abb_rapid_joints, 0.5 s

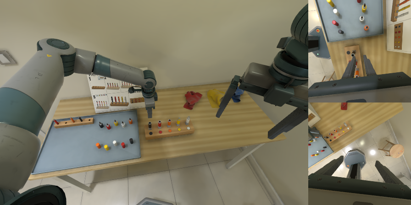R joints 100 47 -73 137 -67 101 -66, 394 -201 488, -1 0 -100, -34 -94 0, 128. L joints 89 26 -117 95 86 -62 -1, 609 133 167, 1 0 -100, 94 33 1, 30. Torso joints 893. Base. Camera 134 14 816, 65 13 -75, 19 -98 0
T_ROB_R: MoveAbsJ [100.3,46.6,-73.4,137.2,-67.1,100.7,-66.2], vmax, fine, tool0;
T_ROB_R: g_MoveTo 128.0;
T_ROB_L: MoveAbsJ [88.8,26.2,-116.9,94.6,85.7,-62.4,-0.6], vmax, fine, tool0;
T_ROB_L: g_MoveTo 29.8;
Set_torso [892.5];
Set_base [0.0,0.0,0.0];

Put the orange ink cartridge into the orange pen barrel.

T_ROB_R: MoveAbsJ [100.6,46.5,-73.4,137.0,-66.8,100.8,-66.2], vmax, fine, tool0;
T_ROB_L: MoveAbsJ [90.0,46.1,-120.6,99.0,84.3,-59.6,-15.9], vmax, fine, tool0;
Set_torso [890.4];
Set_base [0.0,-0.1,0.0];
